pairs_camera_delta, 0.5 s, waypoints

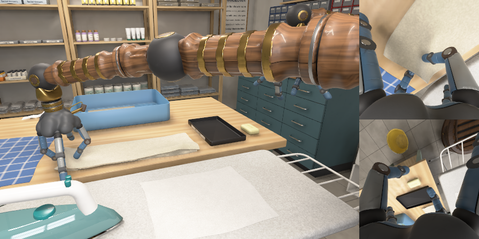R 425 -102 949, 2 94 35, -79 23 -58, 75, tips 0 -47 179, 146 0 158, 0 47 179, -146 0 158. L -380 132 827, 8 91 40, 95 -19 26, 20, tips 0 23 171, 139 0 164, 0 -16 168, -138 0 163. Camera 424, -2 -94 -35

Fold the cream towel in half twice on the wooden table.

R: position x=+1 y=+0 z=+0 rotation rx=+0.1 ry=-0.8 rz=-0.2 grip=+1 thumb thumb_x=+0 thumb_y=-1 thumb_z=+0 index index_x=+1 index_y=+0 index_z=+0 middle middle_x=+0 middle_y=+0 middle_z=+0 ring ring_x=+0 ring_y=+0 ring_z=+0 | L: position x=+3 y=-1 z=+3 rotation rx=+0.3 ry=+0.4 rz=-0.9 grip=-20 thumb thumb_x=+0 thumb_y=-14 thumb_z=-2 index index_x=-13 index_y=+0 index_z=+9 middle middle_x=+0 middle_y=+14 middle_z=-3 ring ring_x=+15 ring_y=+0 ring_z=+10
